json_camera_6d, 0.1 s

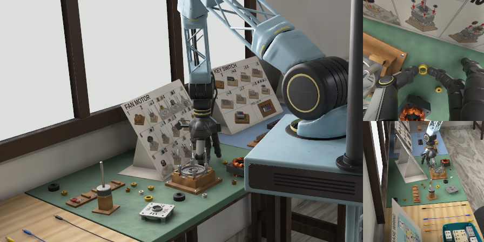R 84 150 1933, 5 96 28, 27 -29 92, 19, tips 0 -23 175, 30 98 175, 0 19 177, -30 102 174. Base. Camera 1524, -6 -96 -29
{"arm": {"position": [0.084, 0.150, 1.933], "rotation": [-0.960, -0.031, 0.277, 0.274, -0.285, 0.918], "gripper": 0.019, "thumb": [0.000, -0.023, 0.175], "index": [0.030, 0.098, 0.175], "middle": [0.000, 0.019, 0.177], "ring": [-0.030, 0.102, 0.174]}, "base": [0.000, 0.000, 0.000]}

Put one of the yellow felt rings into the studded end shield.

{"arm": {"position": [0.083, 0.142, 1.931], "rotation": [-0.960, -0.031, 0.277, 0.274, -0.286, 0.918], "gripper": 0.004, "thumb": [0.000, -0.018, 0.173], "index": [0.030, 0.096, 0.176], "middle": [0.000, 0.011, 0.174], "ring": [-0.030, 0.108, 0.170]}, "base": [0.000, 0.000, 0.000]}
